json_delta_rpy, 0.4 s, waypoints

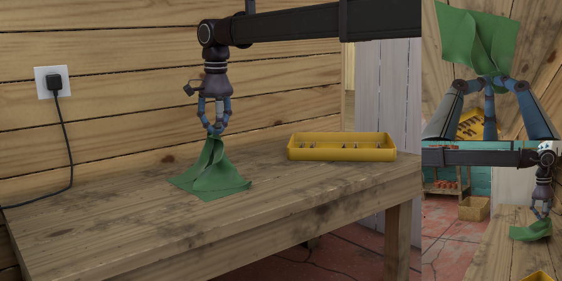R 696 768 550, 6 7 -100, 91 40 8, 2, tips 0 -9 144, 8 8 146, -8 -1 145. Camera -368 528 762, 95 23 -22, 22 -97 -6

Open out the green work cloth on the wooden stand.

{"arm": {"position": {"x": 5.3, "y": 0.8, "z": 0.2}, "rotation": {"roll": 0.1, "pitch": -0.2, "yaw": 0.0}, "grip": 0.00, "thumb": {"thumb_x": 0.0, "thumb_y": 7.7, "thumb_z": -3.5}, "index": {"index_x": -13.2, "index_y": -10.1, "index_z": -8.8}, "middle": {"middle_x": 12.4, "middle_y": -2.4, "middle_z": -6.9}}}
